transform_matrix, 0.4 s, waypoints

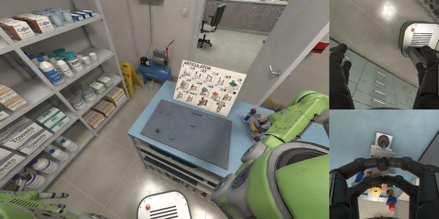R 352 -629 113, 13 -3 -99, 28 96 0, 10, tips 19 -14 130, 18 12 130, -18 4 131, -18 -8 130. L 202 461 87, 0 0 -100, 0 -100 0, 126, tips 18 74 147, 18 -74 147, -18 -74 147, -18 74 147. Base. Head -10 50. Camera 107 -14 700, 63 -11 -77, -17 -98 0
right matrix: -0.953 0.276 0.126 0.352 0.274 0.961 -0.035 -0.629 -0.131 0.001 -0.991 0.113; gripper: 0.010; thumb: 0.019 -0.014 0.130; index: 0.018 0.012 0.130; middle: -0.018 0.004 0.131; ring: -0.018 -0.008 0.130
left matrix: 1.000 0.000 -0.002 0.202 0.000 -1.000 0.000 0.461 -0.002 0.000 -1.000 0.087; gripper: 0.126; thumb: 0.018 0.074 0.147; index: 0.018 -0.074 0.147; middle: -0.018 -0.074 0.147; ring: -0.018 0.074 0.147
base: 0.000 0.000 0.000
head: -0.174 0.877

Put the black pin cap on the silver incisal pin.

right matrix: -0.953 0.276 0.127 0.352 0.274 0.961 -0.035 -0.629 -0.132 0.001 -0.991 0.118; gripper: 0.000; thumb: 0.019 -0.008 0.128; index: 0.018 0.005 0.127; middle: -0.018 -0.004 0.126; ring: -0.018 0.000 0.126
left matrix: 1.000 0.000 -0.003 0.202 0.000 -1.000 -0.001 0.461 -0.003 0.001 -1.000 0.087
